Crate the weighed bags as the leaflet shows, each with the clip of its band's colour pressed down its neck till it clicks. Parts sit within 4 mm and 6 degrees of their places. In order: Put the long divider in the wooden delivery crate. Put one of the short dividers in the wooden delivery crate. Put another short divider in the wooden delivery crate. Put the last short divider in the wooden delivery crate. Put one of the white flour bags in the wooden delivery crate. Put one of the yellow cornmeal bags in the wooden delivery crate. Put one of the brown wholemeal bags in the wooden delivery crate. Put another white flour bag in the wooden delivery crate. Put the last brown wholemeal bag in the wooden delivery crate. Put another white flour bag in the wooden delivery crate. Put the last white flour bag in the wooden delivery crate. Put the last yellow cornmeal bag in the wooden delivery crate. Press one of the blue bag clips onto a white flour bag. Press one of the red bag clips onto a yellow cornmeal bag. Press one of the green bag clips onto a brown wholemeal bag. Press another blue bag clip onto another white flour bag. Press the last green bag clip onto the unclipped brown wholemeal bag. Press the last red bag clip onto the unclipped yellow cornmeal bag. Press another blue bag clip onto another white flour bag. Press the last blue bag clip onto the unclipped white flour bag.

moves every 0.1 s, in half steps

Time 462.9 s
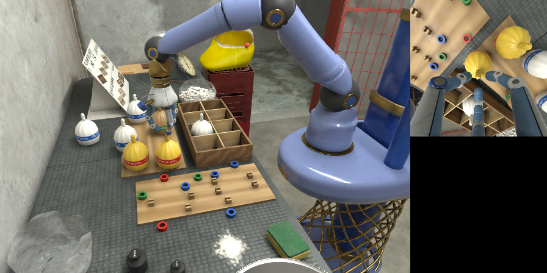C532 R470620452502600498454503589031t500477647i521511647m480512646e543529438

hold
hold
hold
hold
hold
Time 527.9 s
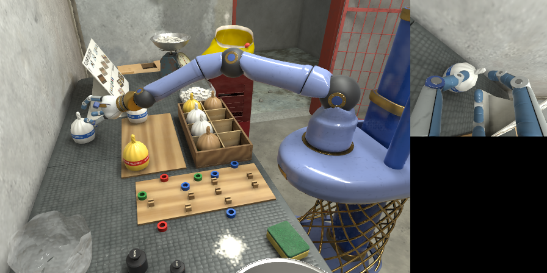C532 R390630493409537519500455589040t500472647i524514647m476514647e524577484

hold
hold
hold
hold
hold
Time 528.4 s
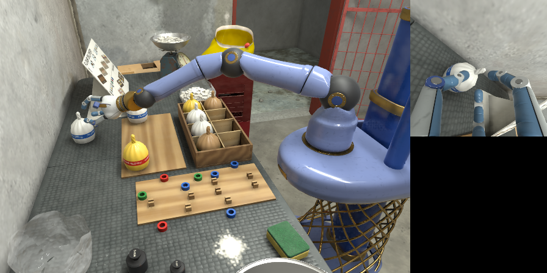C532 R390630493409537519500455589040t500472647i524514647m476514647e524577484

hold
hold
hold
hold
hold
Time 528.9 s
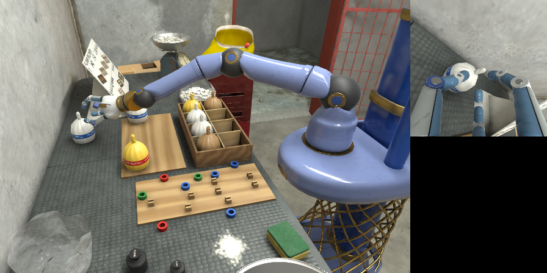C532 R390630493409537519500455589040t500472647i524514647m476514647e524577484

hold
hold
hold
hold
hold
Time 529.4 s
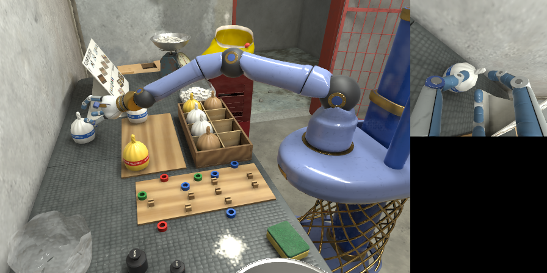C532 R390630493409537519500455589040t500472647i524514647m476514647e524577484

hold
hold
hold
hold
hold
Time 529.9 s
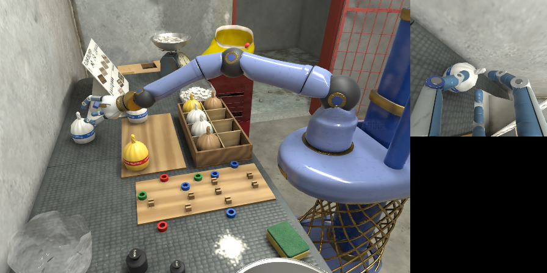C532 R390630493409537519500455589040t500472647i524514647m476514647e524577484

hold
hold
hold
hold
hold
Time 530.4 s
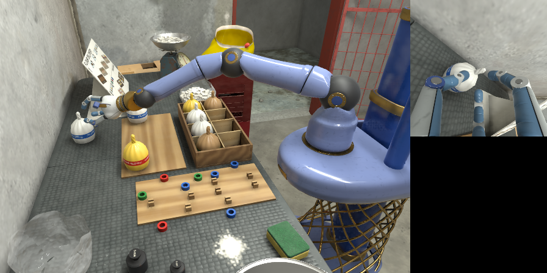C532 R390630493409537519500455589040t500472647i524514647m476514647e524577484

hold
hold
hold
hold
hold
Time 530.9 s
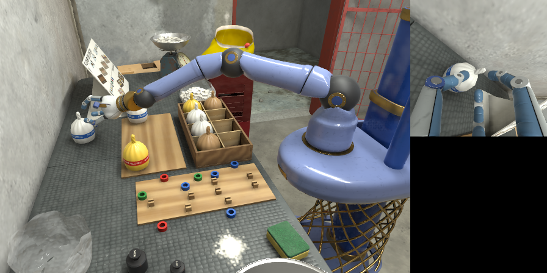C532 R390630493409537519500455589040t500472647i524514647m476514647e524577484

hold
hold
hold
hold
hold
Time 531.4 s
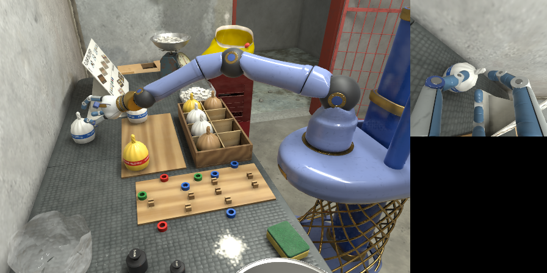C532 R390630493409537519500455589040t500472647i524514647m476514647e524577484

hold
hold
hold
hold
hold
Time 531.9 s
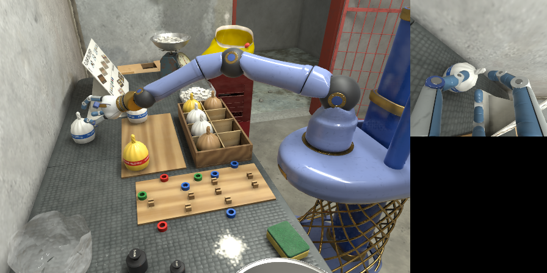C532 R390630493409537519500455589040t500472647i524514647m476514647e524577484

hold
hold
hold
hold
hold
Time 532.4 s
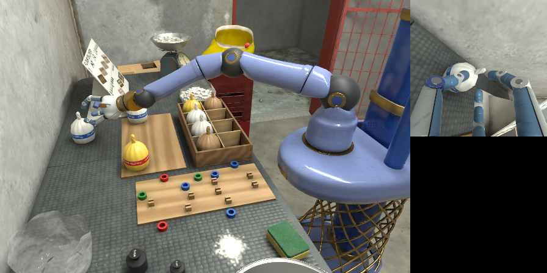C532 R390630493409537519500455589040t500472647i524514647m476514647e524577484

hold
hold
hold
hold
hold
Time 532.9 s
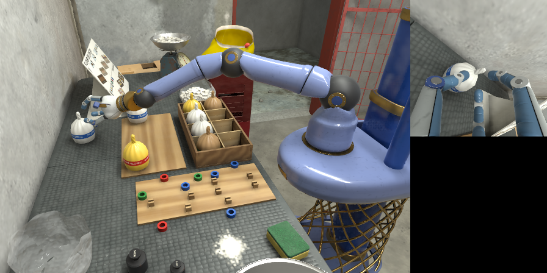C532 R390630493409537519500455589040t500472647i524514647m476514647e524577484

hold
hold
hold
hold
hold
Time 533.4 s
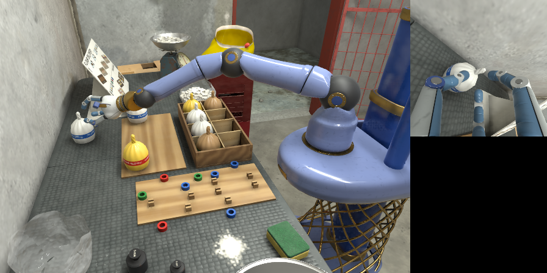C532 R390630493409537519500455589040t500472647i524514647m476514647e524577484

hold
hold
hold
hold
hold
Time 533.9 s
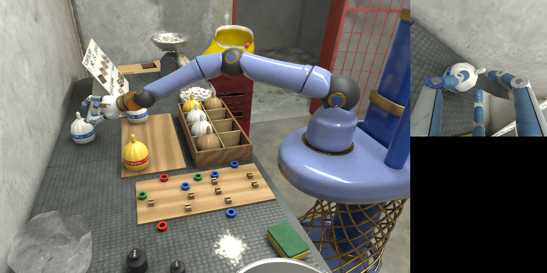C532 R390630493409537519500455589040t500472647i524514647m476514647e524577484

hold
hold
hold
hold
hold
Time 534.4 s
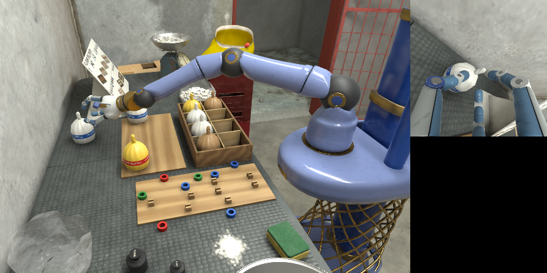C532 R390630493409537519500455589040t500472647i524514647m476514647e524577484

hold
hold
hold
hold
hold
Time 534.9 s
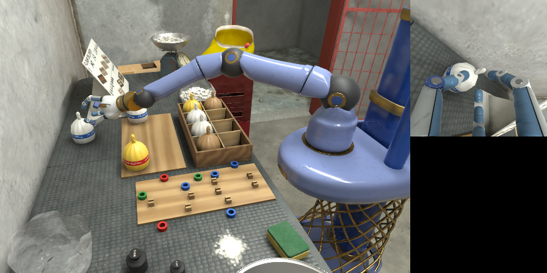C532 R390630493409537519500455589040t500472647i524514647m476514647e524577484

hold
hold
hold
hold
hold
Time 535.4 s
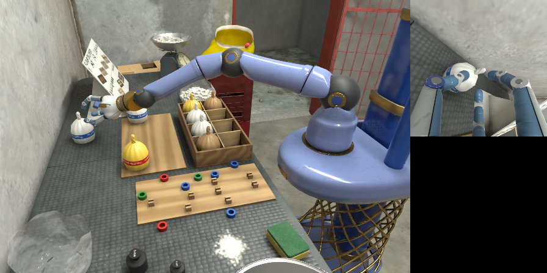C532 R390630493409537519500455589040t500472647i524514647m476514647e524577484

hold
hold
hold
hold
hold
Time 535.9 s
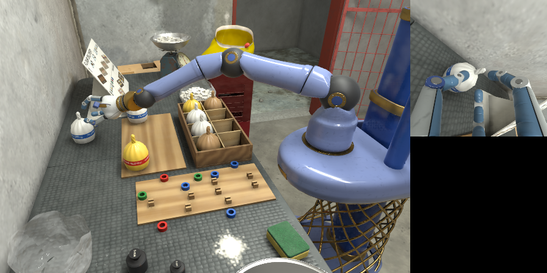C532 R390630493409537519500455589040t500472647i524514647m476514647e524577484

R503498503 B501501500
R505498509 B503503500
R509500514 B505506500
R511500517 B507508500
R514498522 B509510500
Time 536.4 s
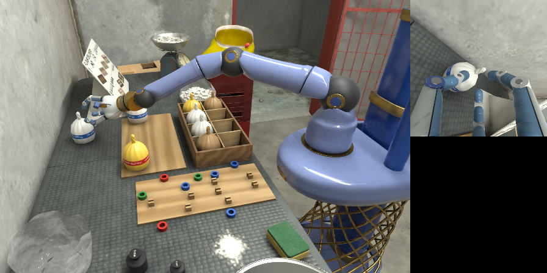C532 R391629493409537519500455589040t500472647i524514647m476514647e524576484

R512500524 B509510500
R512500521 B509509500
R511498519 B508508500
R507500515 B506507500
R506500510 B504505500
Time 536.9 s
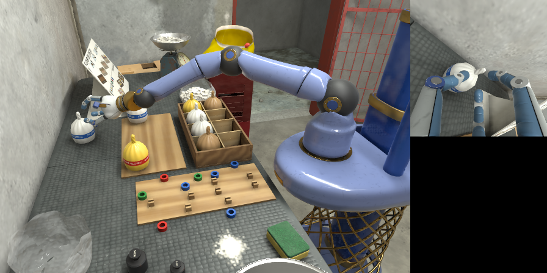C532 R390629492409537519500455589040t500472647i524514647m476514647e523575483

hold
hold
hold
hold
hold
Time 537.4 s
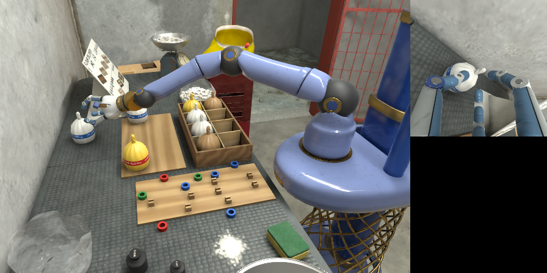C532 R390630493409537519500455589040t500472647i524514647m476514647e523575483

hold
hold
hold
hold
hold
